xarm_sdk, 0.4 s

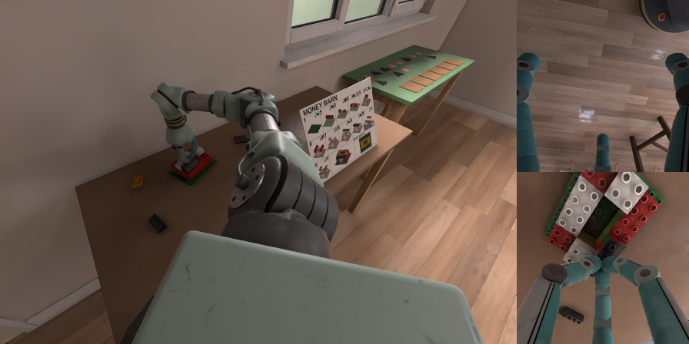R 423 -590 853, 0 0 -100, -97 22 0, 2, tips 0 -11 147, 7 3 146, -7 4 146. L 51 607 1086, 0 0 -100, 0 -100 0, 142, tips 0 82 147, 71 -41 147, -71 -41 147. Base. Head -78 47. Camera 41 -78 1403, 14 -66 -73, -98 -21 0
right.set_servo_cartesian([423.3, -589.7, 852.8, 179.8, 0.2, -102.9])
right.set_gripper_position(10)
right.move_thumb(0.0, -10.9, 147.1)
right.move_index(6.6, 3.4, 146.3)
right.move_middle(-7.2, 3.6, 146.2)
left.set_servo_cartesian([51.0, 606.7, 1085.6, 180.0, 0.1, -0.1])
left.set_gripper_position(850)
left.move_thumb(0.0, 82.0, 146.6)
left.move_index(71.1, -41.0, 146.5)
left.move_middle(-71.1, -41.0, 146.5)
base.move(0.0, 0.0, 0.0)
head.move(-77.8, 47.2)

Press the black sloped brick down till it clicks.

right.set_servo_cartesian([426.0, -588.7, 843.5, 179.8, 0.2, -102.9])
right.set_gripper_position(1)
right.move_thumb(0.0, -6.7, 145.9)
right.move_index(5.3, 3.3, 145.6)
right.move_middle(-5.6, 3.5, 145.7)
left.set_servo_cartesian([50.8, 606.6, 1085.6, 180.0, 0.1, -0.1])
base.move(0.1, 0.0, 0.0)
